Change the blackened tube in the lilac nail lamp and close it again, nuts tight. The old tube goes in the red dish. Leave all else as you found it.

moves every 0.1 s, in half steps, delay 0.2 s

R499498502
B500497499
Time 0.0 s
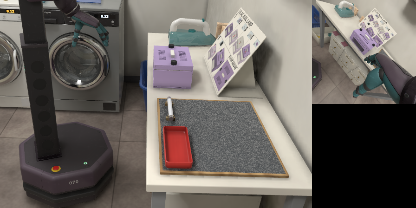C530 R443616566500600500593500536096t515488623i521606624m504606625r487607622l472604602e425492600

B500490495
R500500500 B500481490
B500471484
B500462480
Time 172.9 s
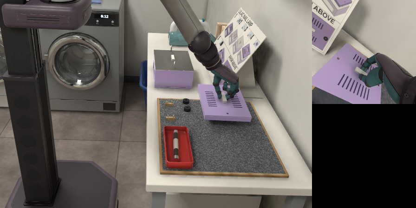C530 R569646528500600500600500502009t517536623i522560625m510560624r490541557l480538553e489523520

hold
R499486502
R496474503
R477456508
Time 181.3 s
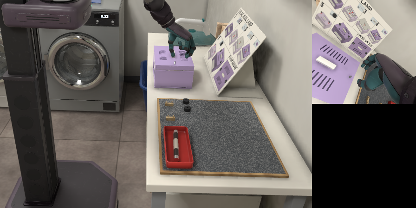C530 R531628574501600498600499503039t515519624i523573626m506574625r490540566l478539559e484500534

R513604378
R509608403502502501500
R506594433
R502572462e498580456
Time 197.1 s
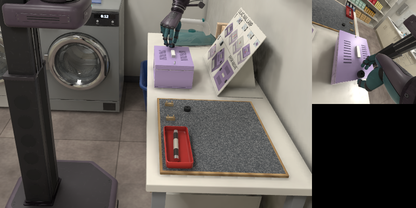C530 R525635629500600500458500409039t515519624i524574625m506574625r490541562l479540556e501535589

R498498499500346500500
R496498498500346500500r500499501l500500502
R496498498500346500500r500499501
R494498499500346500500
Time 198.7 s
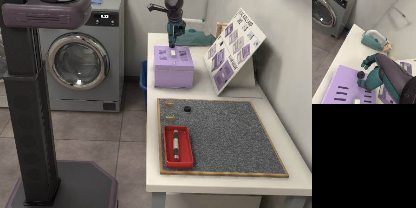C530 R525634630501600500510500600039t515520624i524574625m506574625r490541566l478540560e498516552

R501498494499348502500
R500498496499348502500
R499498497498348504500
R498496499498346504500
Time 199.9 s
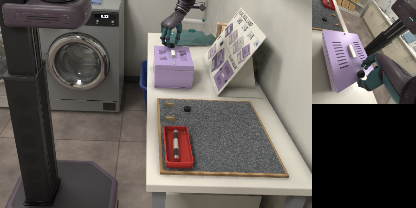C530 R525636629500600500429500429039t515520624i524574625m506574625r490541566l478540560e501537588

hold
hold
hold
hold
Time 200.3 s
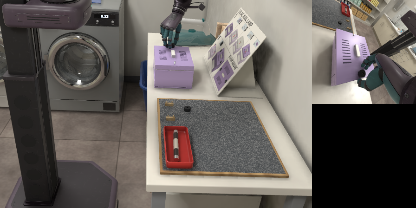C530 R525637629500600500443500418039t515520624i524574625m506574625r490541566l478540560e503544585

Rt500511500i499489500m500489500
R499498497500504500500
R498498499500514500500t500510500i500488500m500488500
R498498499500528500500t500502500i500495500m500495500
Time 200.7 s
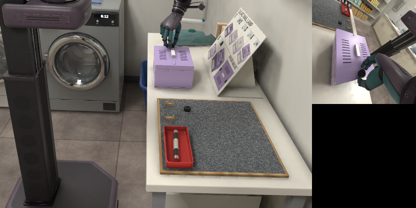C530 R525637629500600500443500418029t515525624i524569625m506569625r490541566l478540560e503544585

R498500499500550500500i500499500m500499500
R498500499500576500500t501510497i499496498m500496498r500500498l501500498
R499500497501604498500t502518494i498492497m499493496r500500497e514528448
R499498497500626500500t503520494i498490497m499491496l501500497
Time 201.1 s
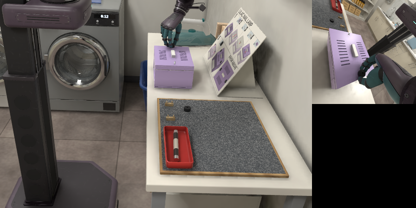C530 R525637629500600500429500430021t514528624i524563626m506563626r490541566l478540560e503545584

R499498497500640500500t503520494i498489497m499490496r500500497
R496496498502648501500r500500497l501500498
R496498498502650501500l500500498
R496496498502650501500r500500497l500500498e493478356
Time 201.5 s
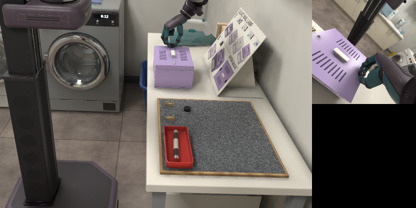C530 R525637629501600499400500492017t514530624i524562625m506562625r490541562l479540556e505548573

R498498499502650501500
R498498499503650499500m500492497r500500497l500501498
R498498499503650499500
R496498498503650499500
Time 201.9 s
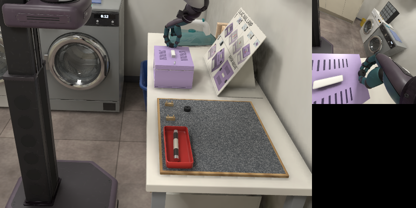C530 R525637629500600499428501569017t515529624i524562625m505561625r491540559l479540554e505544552

R496498500503650499500r499501499l500501498
R494498499503650499500
R494500499503650499500
R496498498501648498500r500501499e447362723
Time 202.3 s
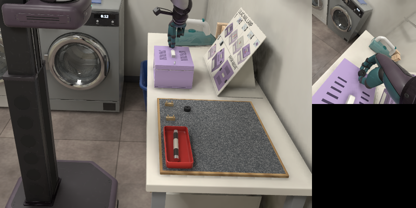C530 R525637629499600499504501600017t514529624i524561625m506561625r490541557l478541552e500529541

R497496496500642496500
R500496496498634495500t508521493i499492497r500501499
R500496496497620496500
R499498497497606496500e419480672
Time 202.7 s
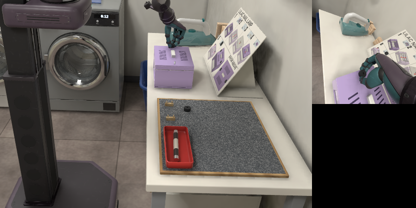C530 R525637630498600501576501566017t511529624i523561625m505562625r490542556l478541551e494506571

R496498498496596498500
R497498501496592498500
R499498502498592499500e456510578
R498498504499592497500i498489497r500501500e502524522
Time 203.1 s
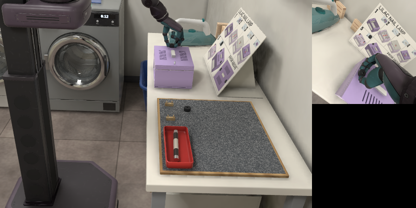C530 R525637629500600501599500511017t515530624i524562625m506561625r490542556l478541551e482501599

R499498502500598500500
R497498501499612502500
R497500501499628502500
R495500502500640504500
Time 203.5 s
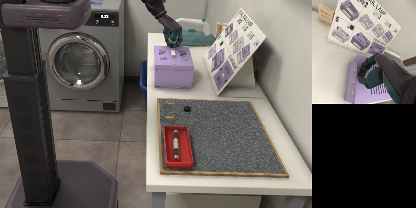C530 R526637629502600501591499458017t515529624i524561625m506561625r490543556l478541551e479504607

R493500501501646503500
R495500502501650503500
R495500502501650503500
R495500502503650504500e554588470
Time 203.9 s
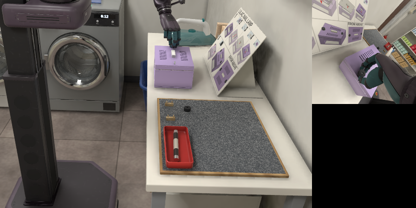C530 R525637629502600500535499406017t515529624i524561626m506560625r490543556l478541551e484513608

R496502500503648504500e571598431
R496500498504648502500e578598396
R497500496502646501500e573596380
R497500496502632501500i497489496m500495498e558582379
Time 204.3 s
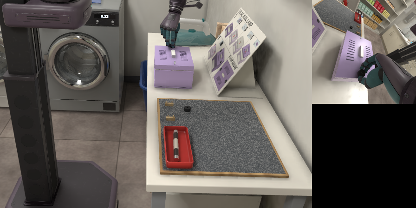C530 R525637630501600499453500412017t516529624i524562626m506560624r490543556l478541551e493527604

R497500496501608503500e539566392
R497498496502570501500
R497498496502538501500
hold
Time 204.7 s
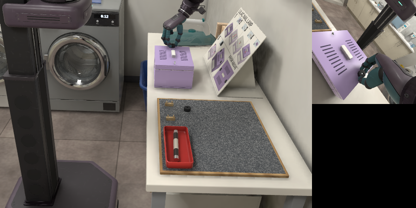C530 R525637629500600499407500463017t515528624i523561625m506560624r490543556l478541551e503539585

hold
hold
hold
Rt502511497i499495498m500497499
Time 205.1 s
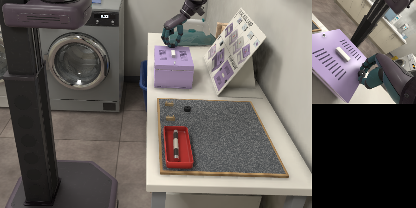C530 R525637629500600499404500473017t514528624i523561625m506560625r490543556l478541551e504542580

R498498499501494498500t500499500i500499500m500499500
R499494497501480498500t500498500i500502500m500502500
R499490497501460498500t500497500i500505500m500505500
R500488500502430501500t501492500i500513500m500513500r500499502l500499501
R499486502500402500500t501491500m500513500r500498504l501497503
R499490502500378500500t501496500m501508500r500499503l500498505
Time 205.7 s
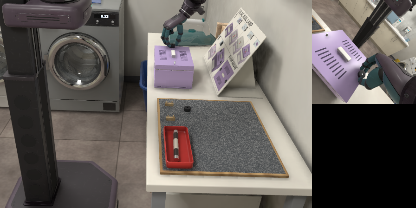C530 R525636629500600499406500465023t514525624i523563625m505562625r490543556l478541551e504541581

R500494500500362500500r500499506l500499503
R500496500500354500500t500502500l500500502
R499498497498350499500r500499505l501500502
R498498499498348499500r500500502
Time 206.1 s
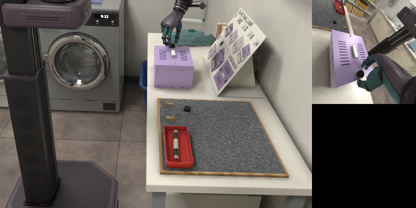C530 R525635629500600500444500417041t515518624i523574625m506574625r490541561l478539555e501537589

R498498499498348499500r500500502
R497496501500348500500l500500502
R497496501500348500500
R496496500500348500500l500500502
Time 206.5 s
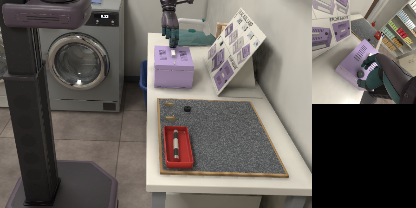C530 R526635629500600500525500403040t515519624i523574625m506574625r490541565l479539557e498526590

R494498499500348500500
R494498499500348500500e493446424
R492500498500348500500
R492500498502348501500
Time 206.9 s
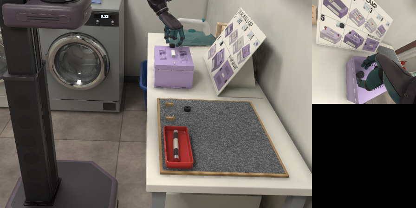C530 R526634629501600500589499455040t515519624i523574625m506574625r490541566l479539559e496515583

R490500497502346501500e503488388
R491500495501346503500e507506381
R490500493500348500500
R495500493500348500500
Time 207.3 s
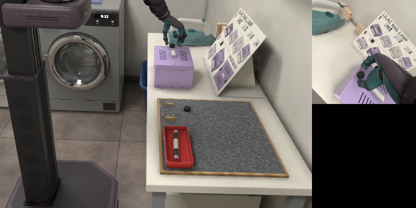C530 R526635630501600500592500539040t515519624i523574625m506574625r490541566l479539559e495509569

R498498492502348501500
R500498491502348501500e524570451
R501498489502348501500
R501498489501348503500
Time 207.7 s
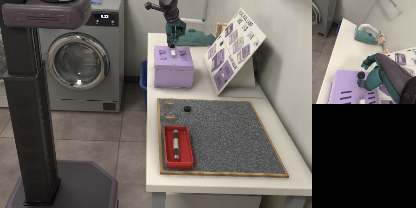C530 R525635631501600499531500595040t515519624i523574625m506574625r490541566l479539559e497513554

R502498492499348502500
R501498494499350502500
R500498496499350502500
R499498497499350502500
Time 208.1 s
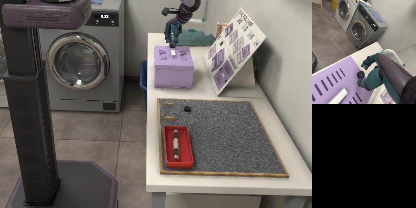C530 R525635630501600500448501585040t515519624i523574625m506574625r490541566l479539559e502525554

R499498497498348504500
R499498497496348503500
R498500499497350501500
R500502500497362501500
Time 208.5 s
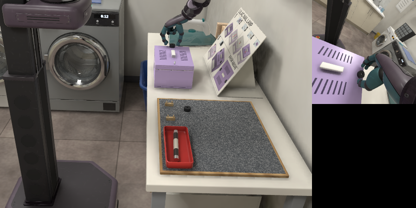C530 R525635629501600501401501517040t515519624i523574625m506574625r490541566l479539559e504535571

R498506499497378501500
R498508499497404501500e495520536
R498510499497430501500e507546495
R500506500498460499500e511548479
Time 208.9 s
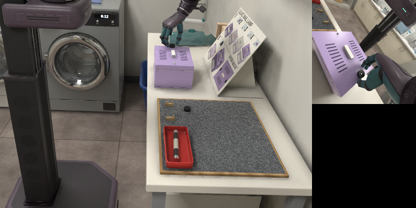C530 R525636629500600501419501441040t515519624i523574625m506574625r490541566l479539559e502537587

R501502498
hold
R496498498500498500500
hold
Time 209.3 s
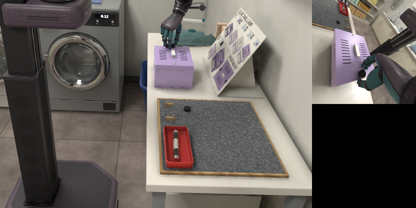C530 R525637629500600500441500420040t515519624i523574625m506574625r490541566l479539559e503543586

hold
hold
Rt500512500i501488500m500489500
R498498499500504500500
R498498499500514500500t500511500i500488500m500489500
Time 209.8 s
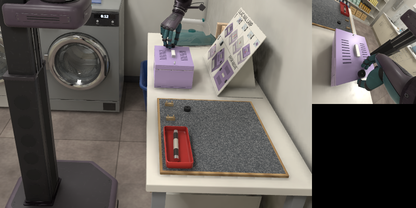C530 R525637629500600500441500419039t515520624i523574625m506574625r490541566l479539559e503543586

R498500499500528500500t500501500i499500500m500501500
R497500496501552498500t501507498i499499499m500501499r500500498l500500499
R499500497501576498500t502515494i499495497m499497497r500500497l501500497e510526464
R499498497500604500500t502519494i499492497m499493497
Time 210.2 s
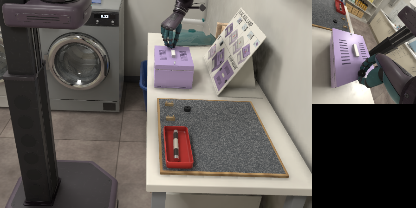C530 R525637629500600500434500425022t515527625i524564626m507564625r490541566l479539559e503544586

R497498496500626500500t503517494r500500497l501501497
R497496496502642501500t504519494i498490497m500493498r500500497l501500497
R497496496502648501500l500500498
R497496496502650501500r500500497l500500498
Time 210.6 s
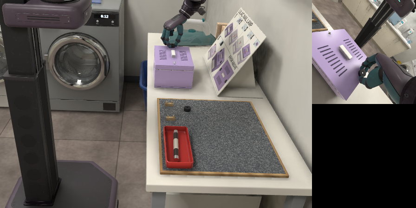C530 R526637630501600500404501473018t513530623i524563625m506563623r490540562l479540556e505547578

R496496498502652501500l500500498e494476358
R496496498502652501500
R495496497502652501500r500501497l500501498
R495496497504652502500
